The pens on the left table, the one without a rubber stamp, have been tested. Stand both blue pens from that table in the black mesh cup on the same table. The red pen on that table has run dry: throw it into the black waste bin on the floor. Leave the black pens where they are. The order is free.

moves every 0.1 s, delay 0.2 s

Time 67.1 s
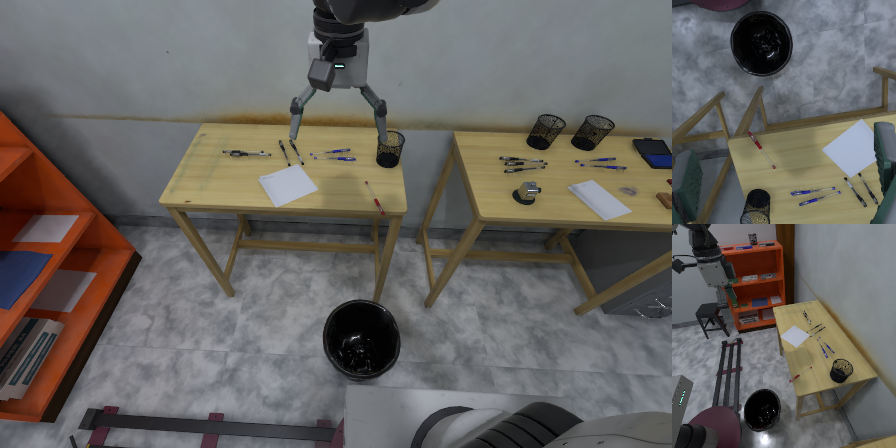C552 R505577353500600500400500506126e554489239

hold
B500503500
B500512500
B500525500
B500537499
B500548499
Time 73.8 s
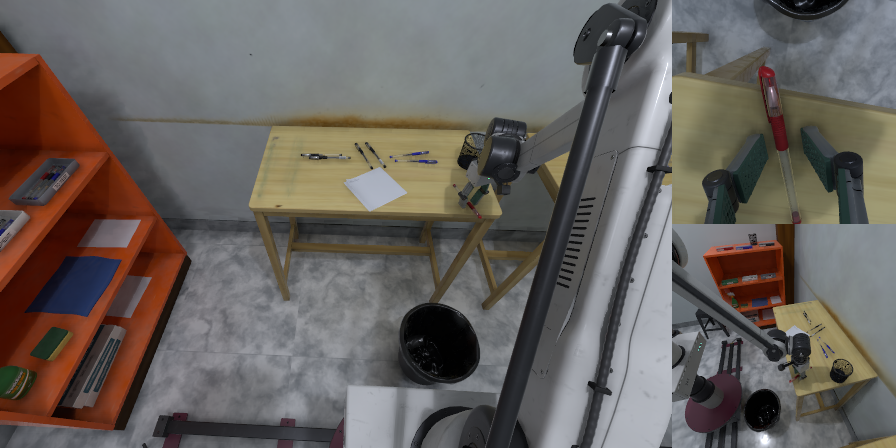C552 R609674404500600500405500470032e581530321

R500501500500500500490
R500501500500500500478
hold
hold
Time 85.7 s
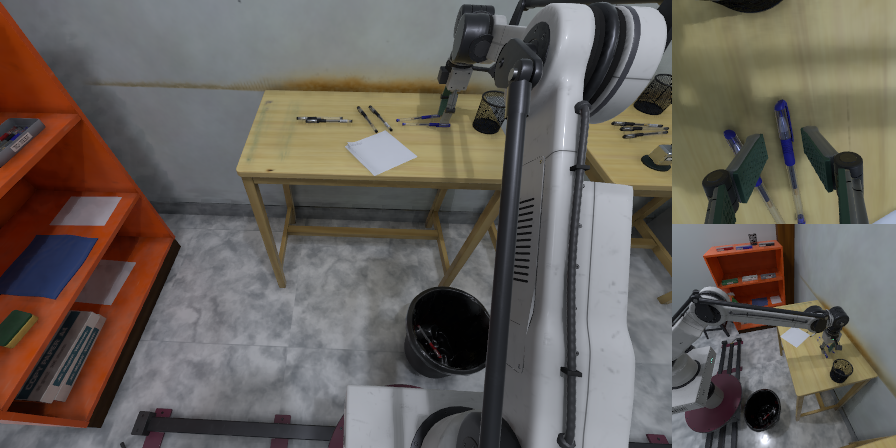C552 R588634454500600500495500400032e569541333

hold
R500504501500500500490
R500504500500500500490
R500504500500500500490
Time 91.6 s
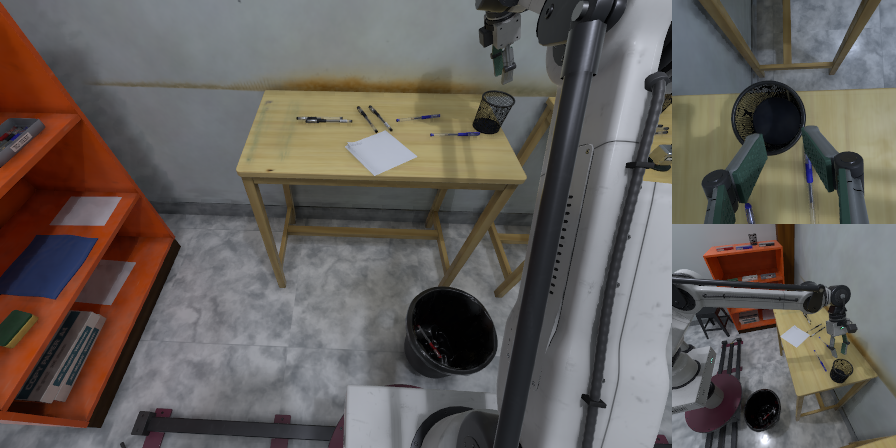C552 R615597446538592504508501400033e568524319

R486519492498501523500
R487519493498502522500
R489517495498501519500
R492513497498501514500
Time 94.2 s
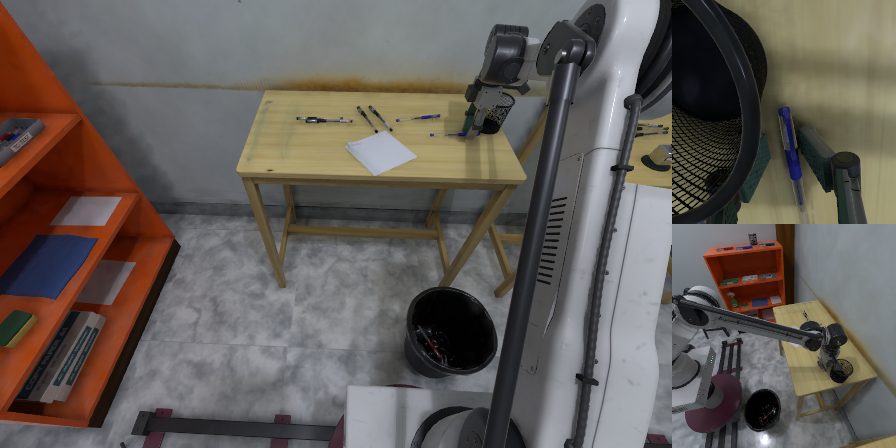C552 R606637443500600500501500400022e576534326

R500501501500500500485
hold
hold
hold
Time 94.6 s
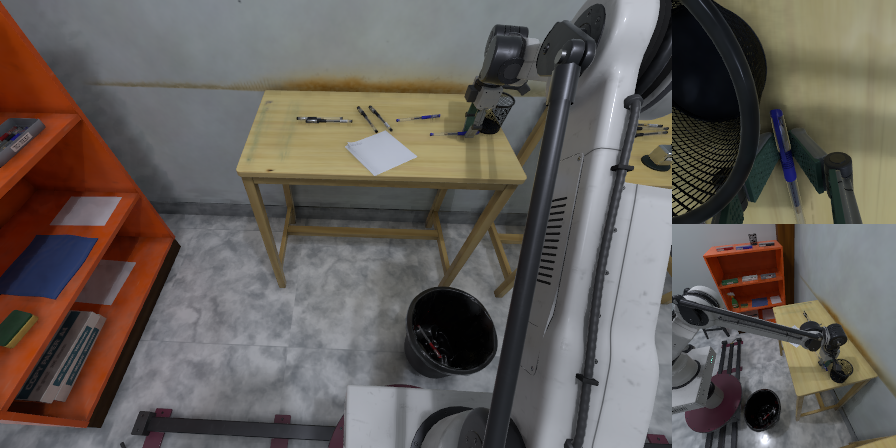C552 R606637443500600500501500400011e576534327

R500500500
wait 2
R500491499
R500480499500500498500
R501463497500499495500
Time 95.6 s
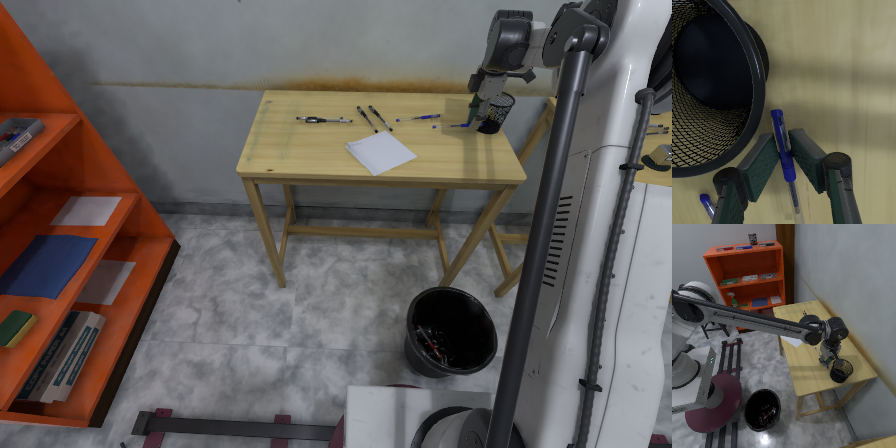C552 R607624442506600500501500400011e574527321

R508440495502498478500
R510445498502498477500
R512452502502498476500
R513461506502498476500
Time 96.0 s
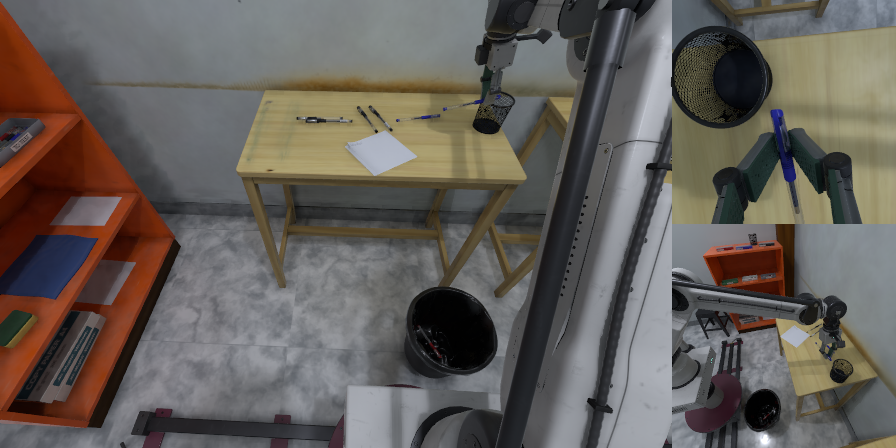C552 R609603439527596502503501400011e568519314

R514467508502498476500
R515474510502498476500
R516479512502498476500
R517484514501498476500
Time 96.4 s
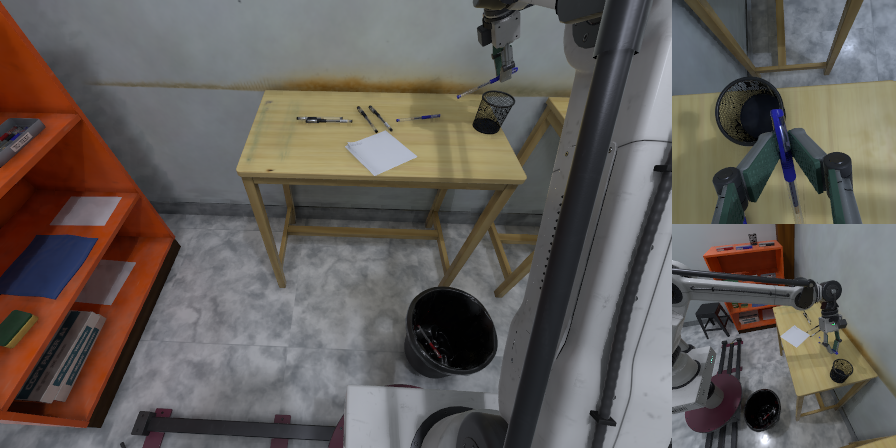C552 R613590441552586505506502400011e564517313

R517486516501498476500
R518488517502498476500
R518490517502498476500
R518494518502498476500
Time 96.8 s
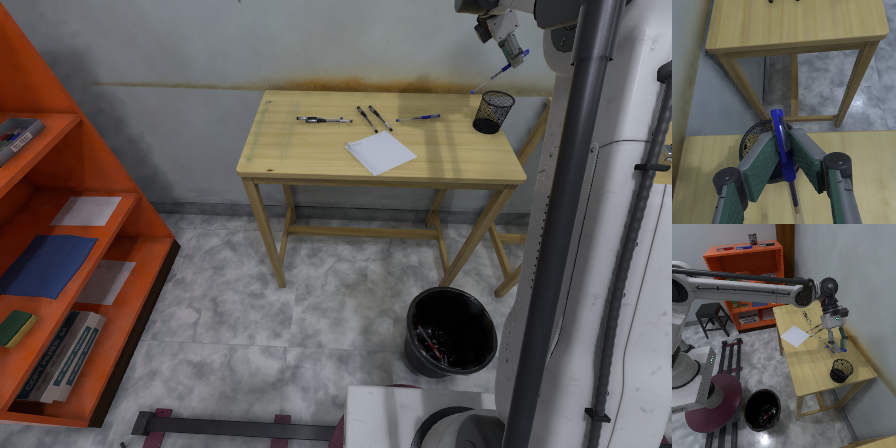C552 R619584446573568507509501400010e561520316

R517497518501498478500
R515499515501498481500
R512500511501498486500
R507501506501499492500
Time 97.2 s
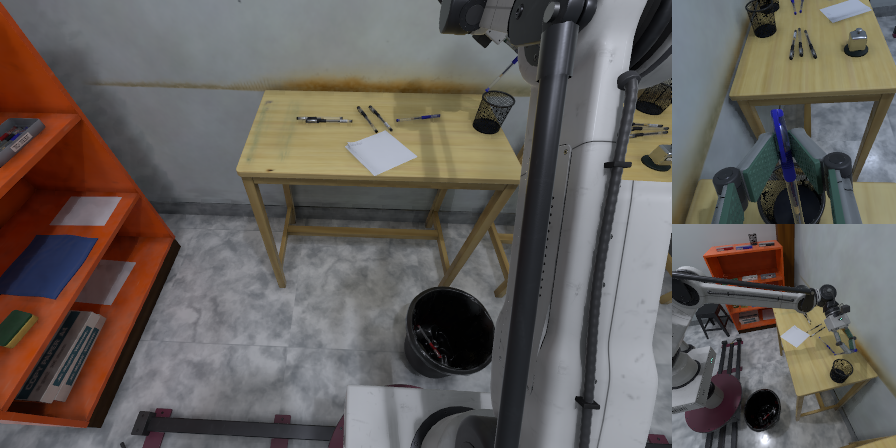C552 R625582452588547510511500401010e561526322

hold
hold
hold
hold
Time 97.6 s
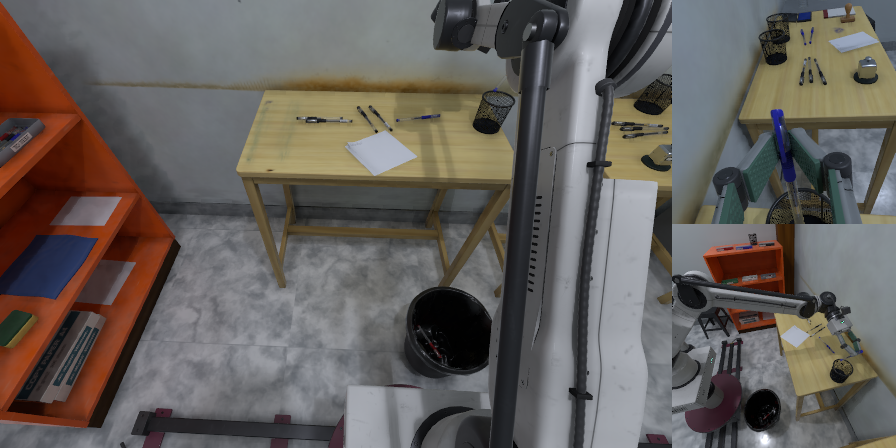C552 R628582454592538512513500401010e561527323

hold
hold
R501500500
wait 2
R501509500
R501519499
R501535500
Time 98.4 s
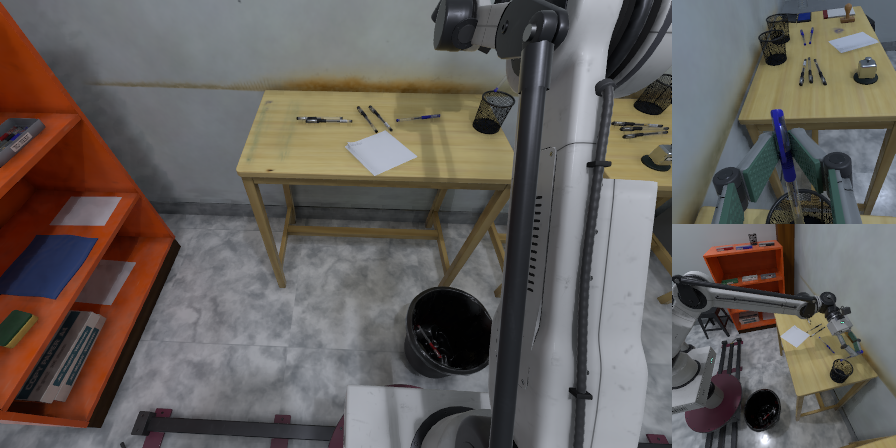C552 R628582454592538512513500401010e561528324

R500546501
R500552502
R500552502500500500500
R500544501
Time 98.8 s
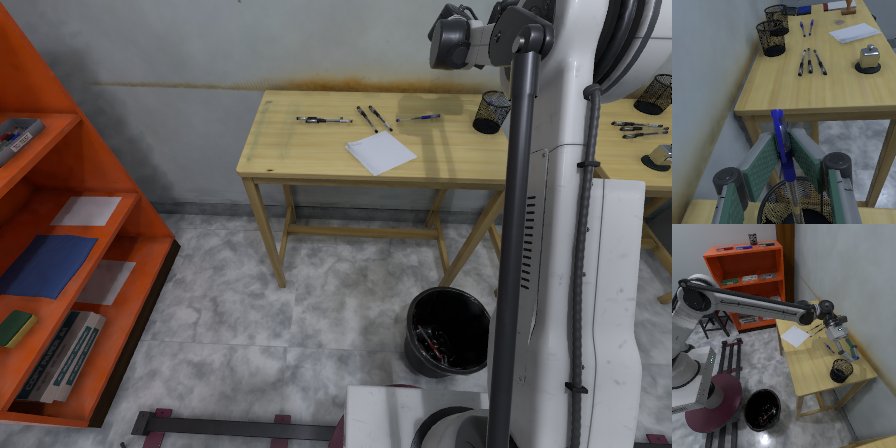C552 R628596454592537512513500401010e561532327

R500533501500500500515
R500519501
hold
hold
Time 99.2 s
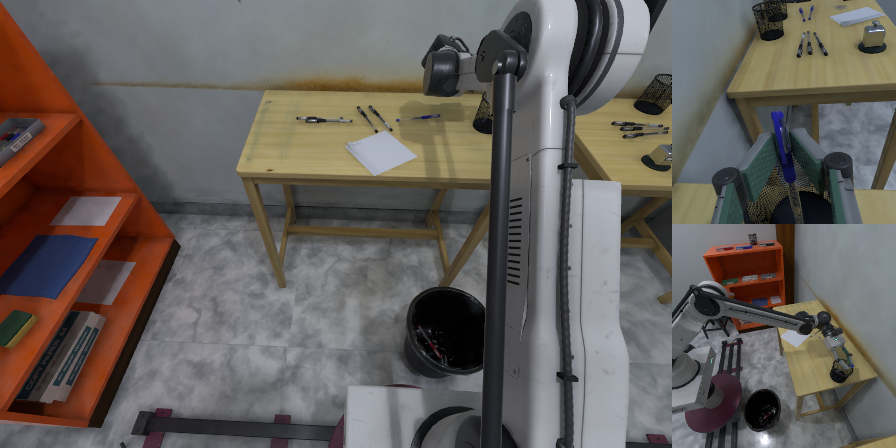C552 R628608454592537512513500401023e561537331

hold
R500500500
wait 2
R491496498499500503500
R482492497499500506531
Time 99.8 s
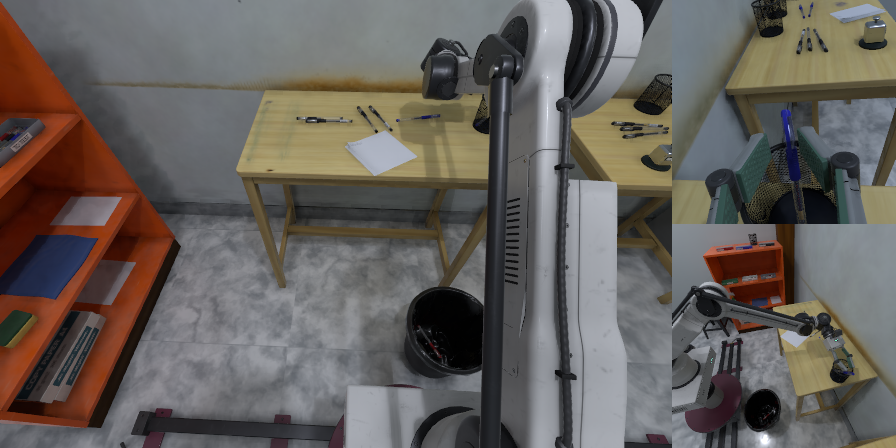C552 R628609454592537512513500401026e562538331

R469488498498500511500
R462488501498500516500
R462490504497499520500
R466492506497499522500
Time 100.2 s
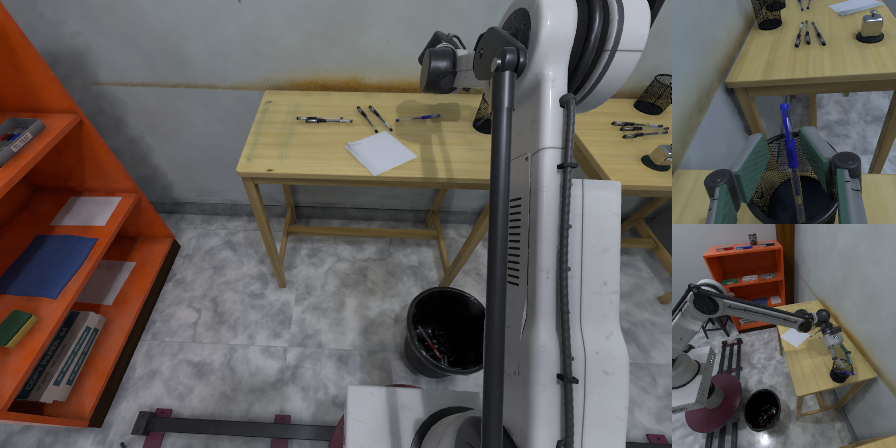C552 R622607454589545511513500401039e559534329

R472497509496499523500
R474499510496499524500
R475501510496499524500
R475501510497499524500
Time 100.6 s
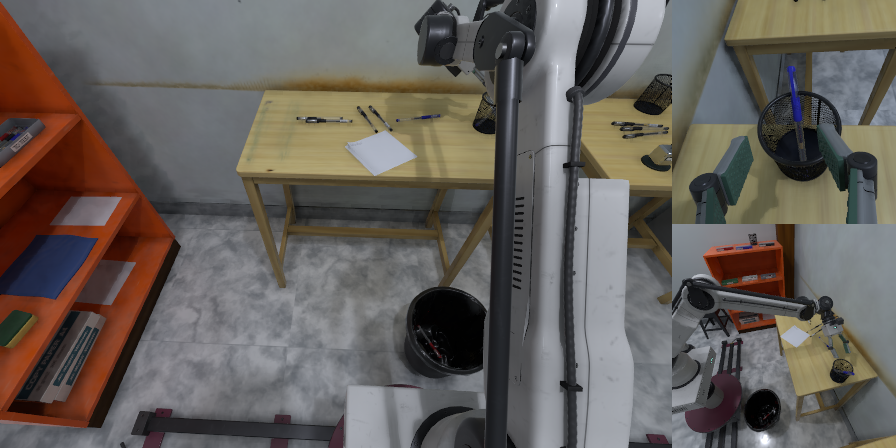C552 R610604456575566510514499401057e558532327

R474502510497499524500
R474503510497499524500
R474503510497499524500
R475503511497499523500
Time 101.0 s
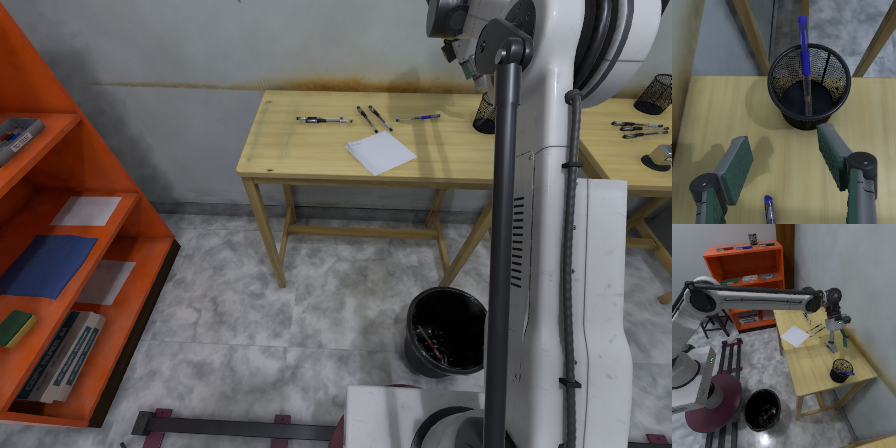C552 R602605460554584507515499401057e560535329

R475503511497499523500
R475504511497499524500
R475504510497500523500
R477503508497500522500
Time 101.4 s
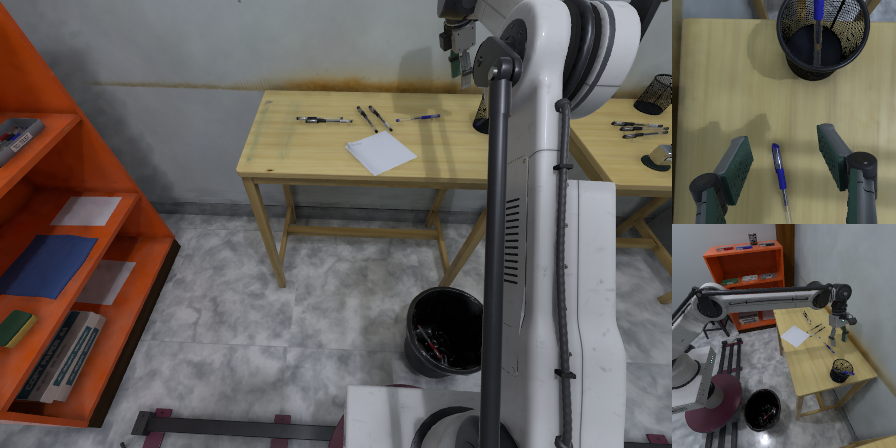C552 R593606463529595504516499401057e563542334

R481503507497500518500
R486503505498499515500
R491502504
hold
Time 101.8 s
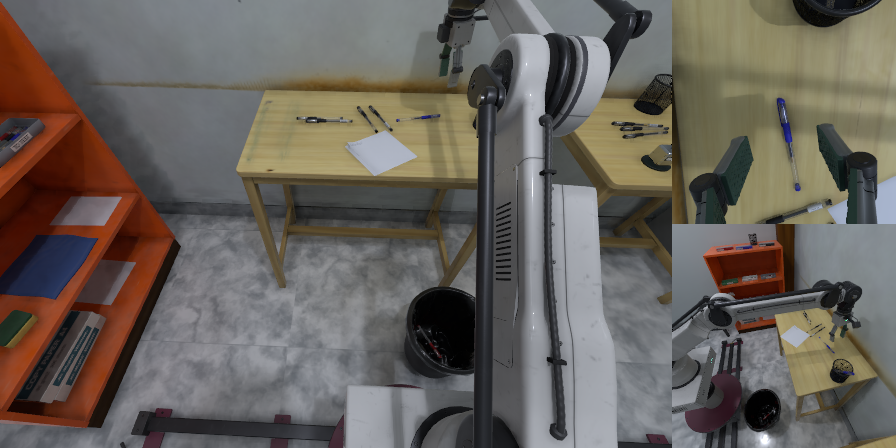C552 R585606466506600501516500401057e566551339

R499500500
hold
hold
hold
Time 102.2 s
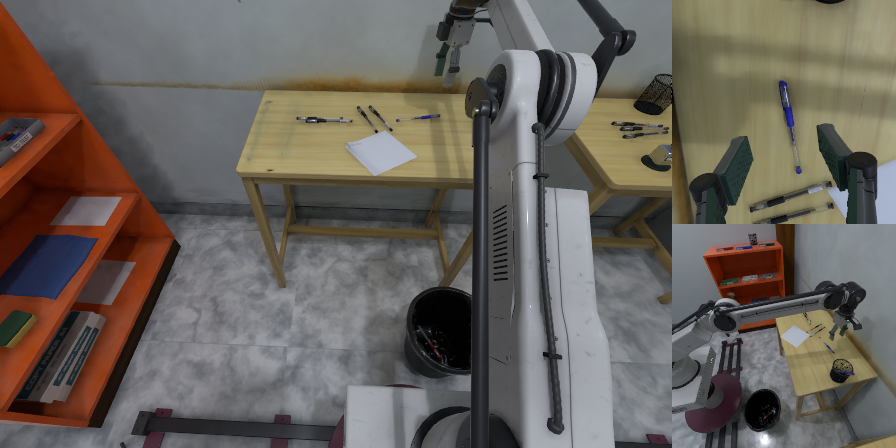C552 R584607467500600500517500401057e567553340

R500510499500500500475
R499521499
R498538498
R498550497
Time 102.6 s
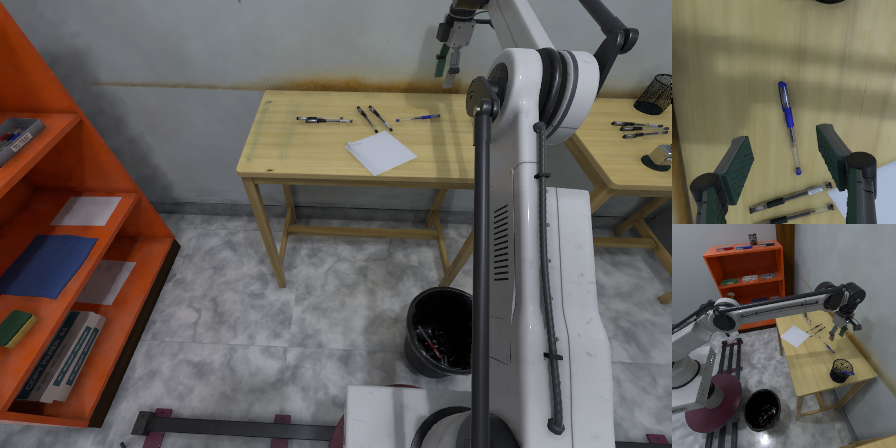C552 R584610466500600500517500401046e567552339

R497559498
R497561499
R498552500
R499539499
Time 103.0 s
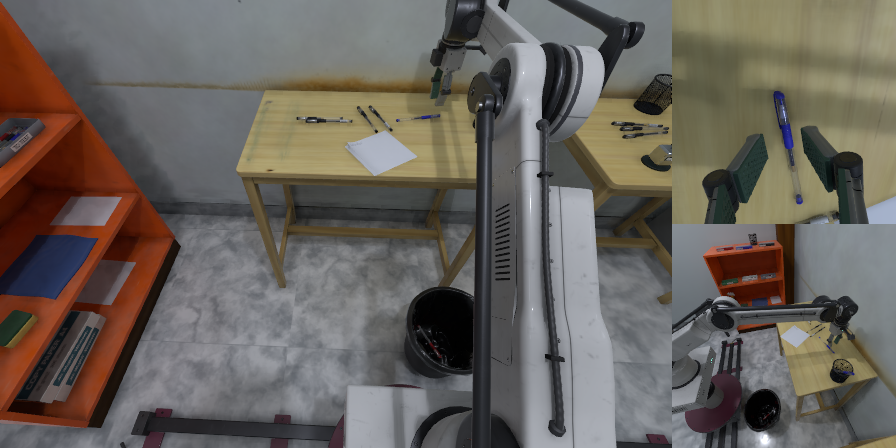C552 R583628466500600501517501401032e567552339

R500522498
hold
R500505499499500500490
R500505500499500500490
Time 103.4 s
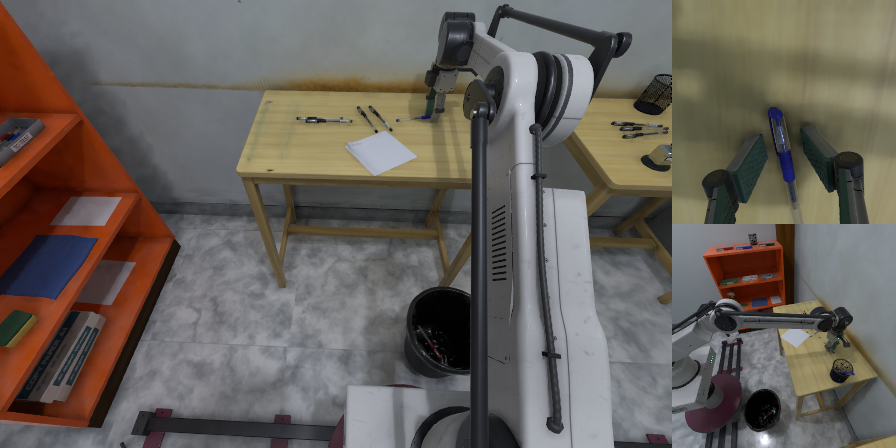C552 R583637466500600501517501401032e567554340

R500506500499500500490
R500505502500500500477
hold
hold
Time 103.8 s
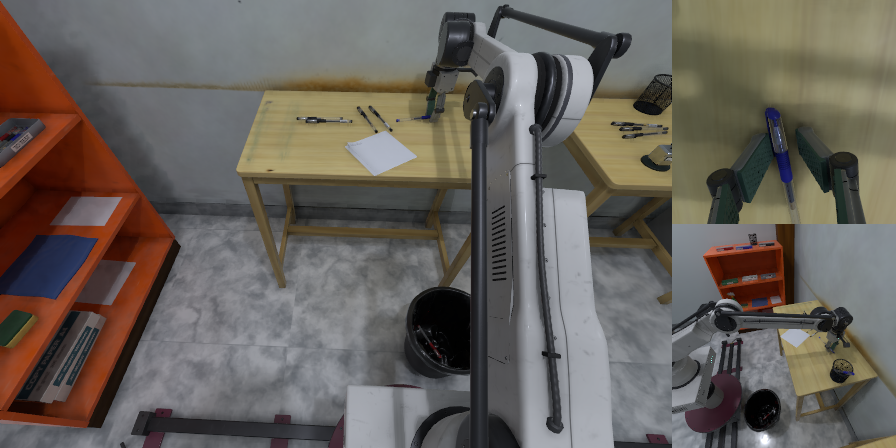C552 R583637465500600500517500401023e567554340

hold
hold
R500505500
hold
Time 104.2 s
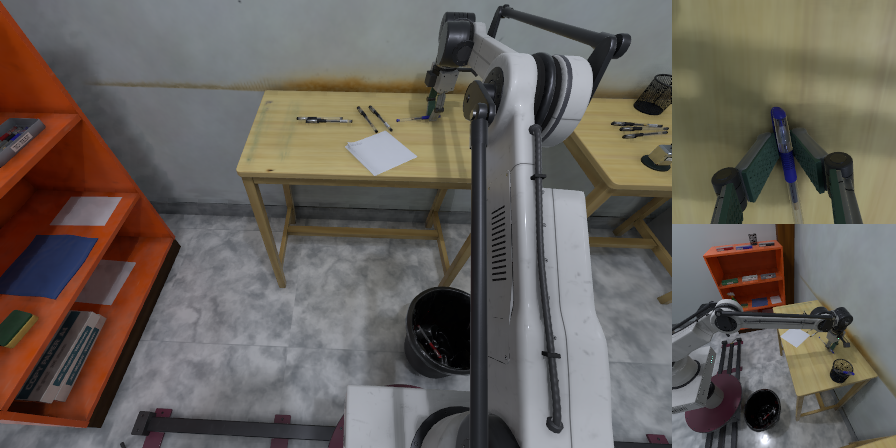C552 R583637465500600500517500401013e567554340

hold
hold
R500494501
R501481501500500498500
R505461501501500494500
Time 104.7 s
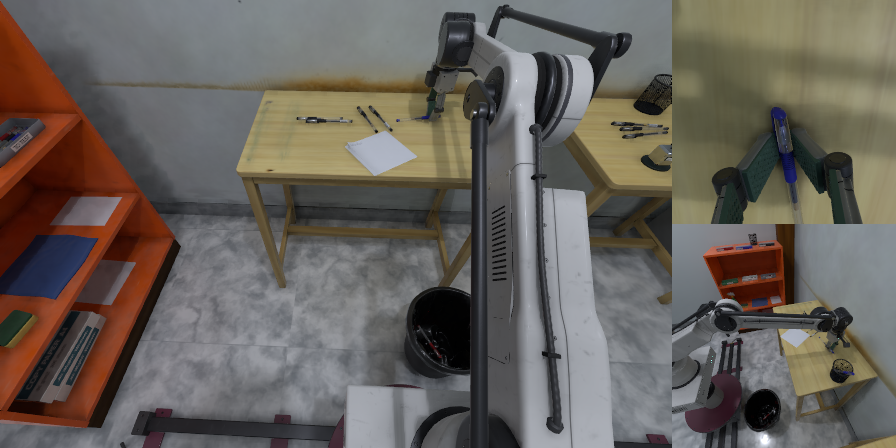C552 R583637465500600500517500401012e567554340

R510445499502500488500
R515437496503501483500
R518435494504501478500
R521438492504501476500
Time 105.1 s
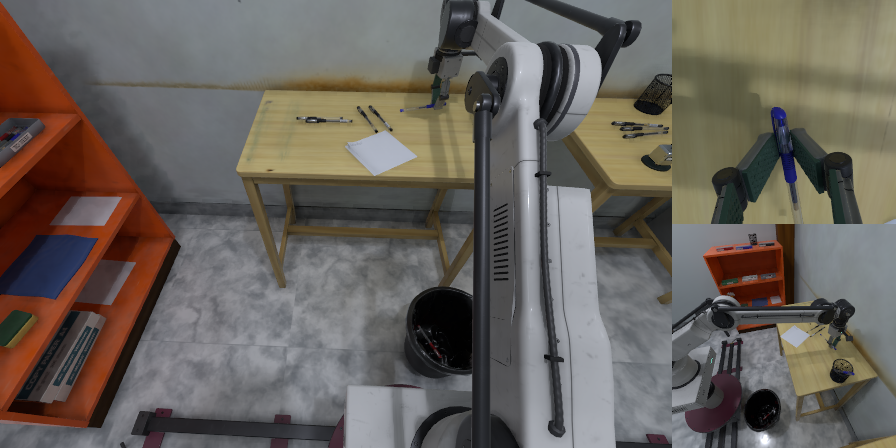C552 R585622465511599501517500401012e565548337

R524444492504501475500
R528451492504501475500
R533457491504501474500
R537463490504501474500
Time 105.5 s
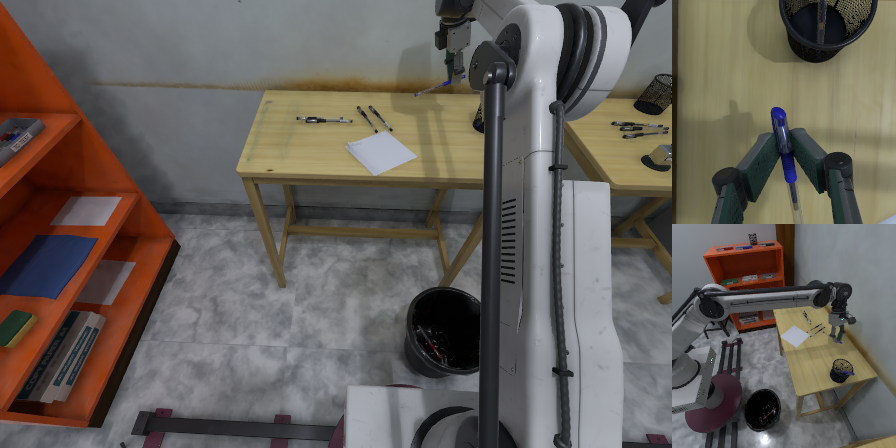C552 R593602462537593506515500401012e561538331

R539467489503501474500
R539472489503501474500
R539475489503501474500
R539479489504500474500
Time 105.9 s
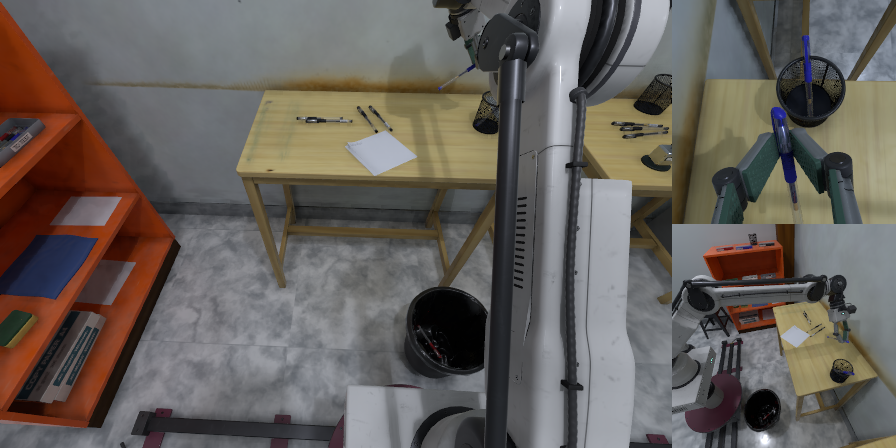C552 R606590459562578508514499401012e559531326

R540482488504500475500
R540484487504501475500
R538486487503501477500
R531490488503501480500
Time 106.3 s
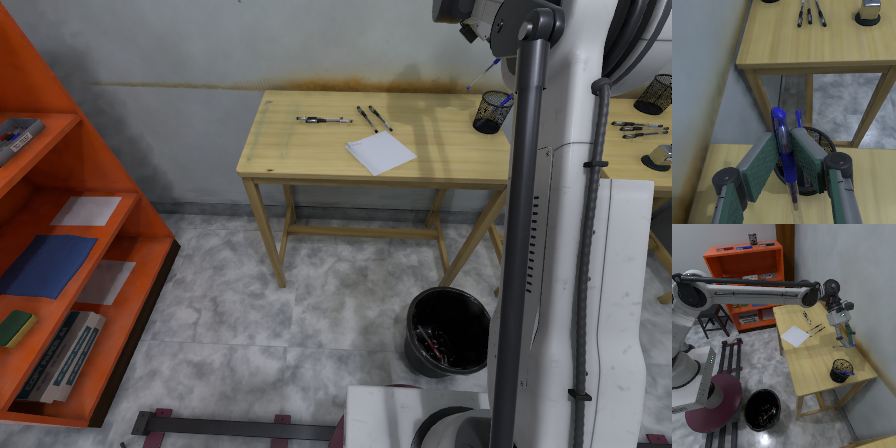C552 R619583455582556511514500401012e560526322

R524493490502501485500
R514497494502501490500
R507499497
hold
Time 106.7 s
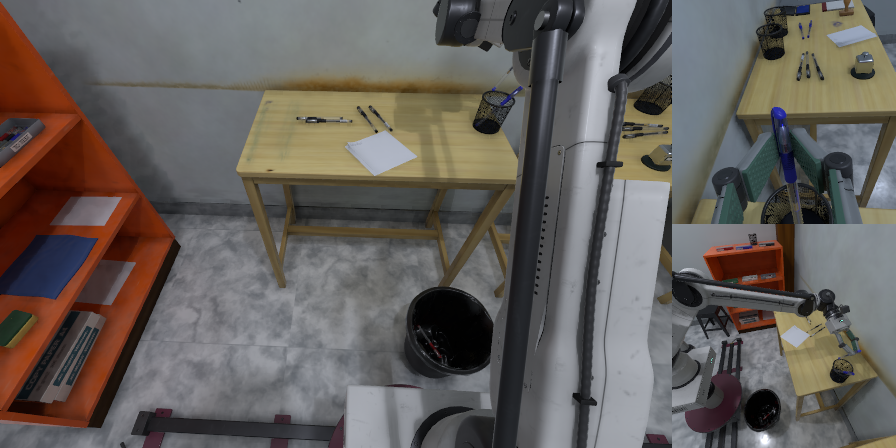C552 R628581451591539512513500401012e561525321

hold
hold
hold
R501510499500500499500
R502520498500500498500
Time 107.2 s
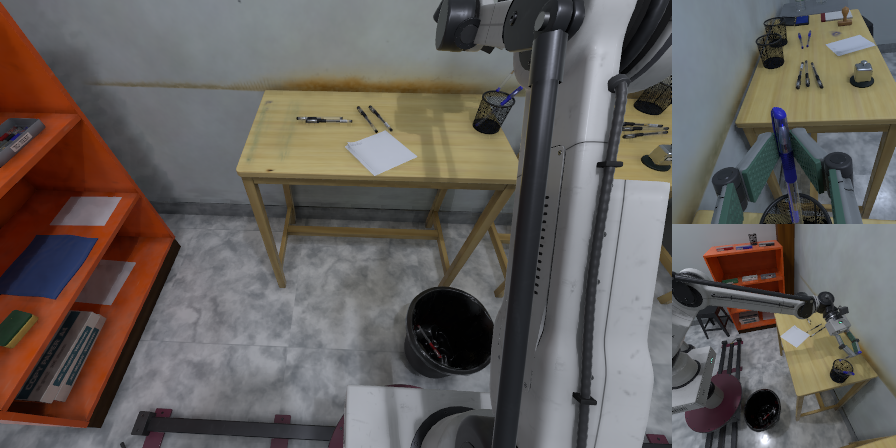C552 R629581451592537512512500401012e561525321

R502535497500500497500
R502545497500500496500
R501551497500500495500
R500552497500500495500
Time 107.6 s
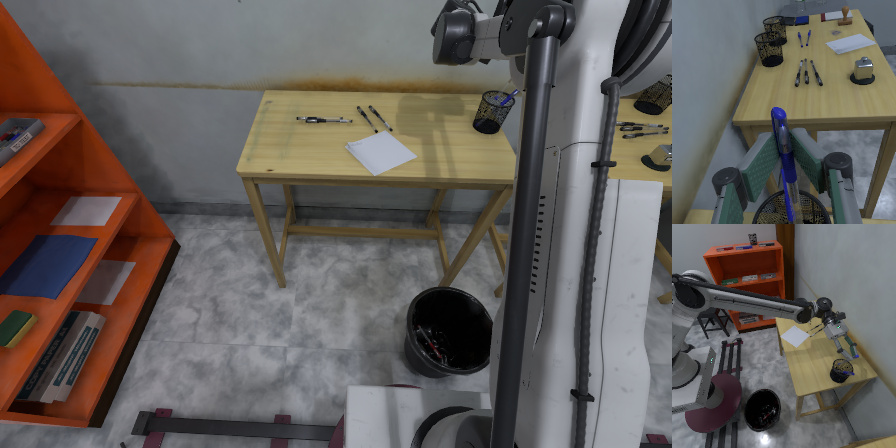C552 R629590450593534512513500401012e561528324

R500544496
R500534497501500498514
R501519498500500500513
R501509499500500500500
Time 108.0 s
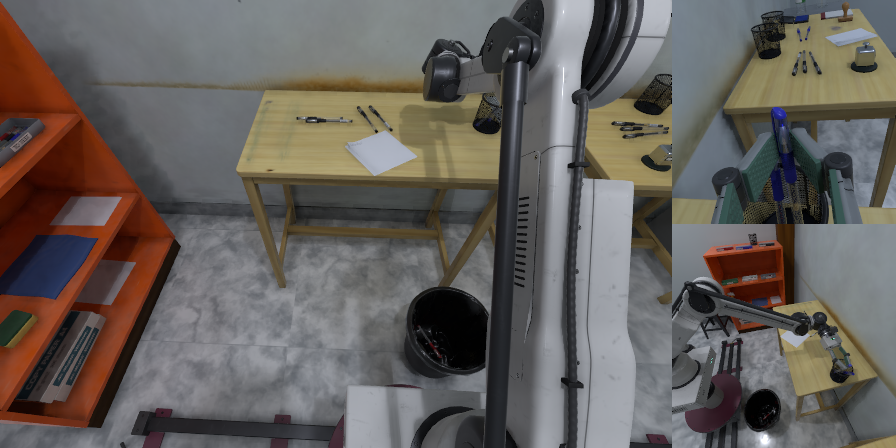C552 R629606449595529512513500401015e561534329

hold
hold
hold
R491496499
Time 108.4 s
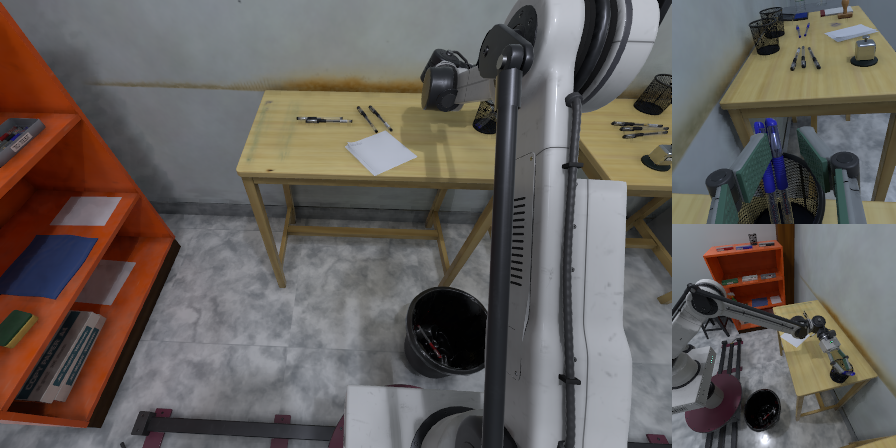C552 R630608449595529512513500401025e561535329

R481491497500500500540
R465484495500500500540
R455478493500500500540
R448475492500500500540
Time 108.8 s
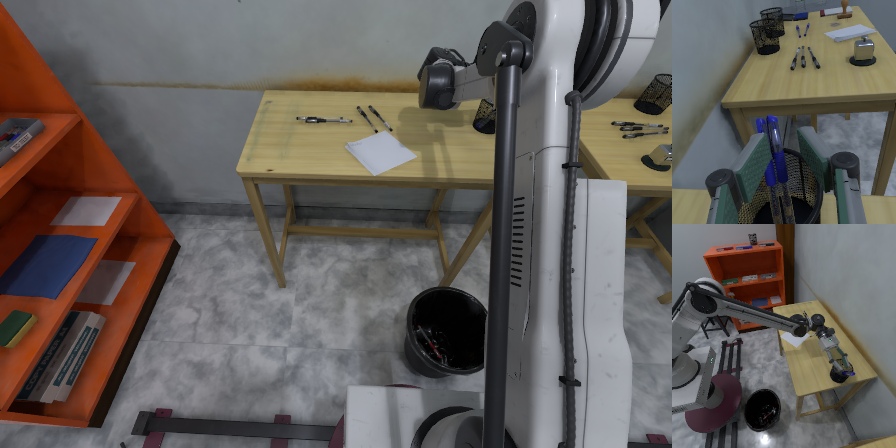C552 R624605448595529512513500401034e559533328

R448474490500501500540
R456478492500501500528
R466482495
R480489498500500500500
